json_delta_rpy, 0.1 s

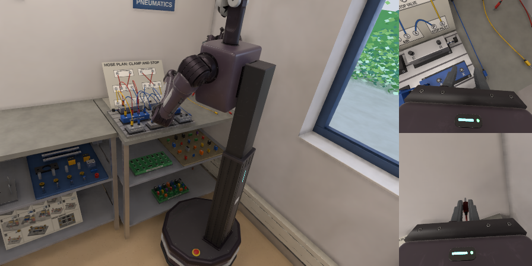R 567 -623 1233, 90 -22 -38, -38 -82 -42, 13. L 426 -178 969, 37 -43 -82, -76 -65 0, 40. Base. Camera -458 1032 1612, 43 -75 -51, -82 -56 14

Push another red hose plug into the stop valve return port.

{"right": {"grip": 0.00}}
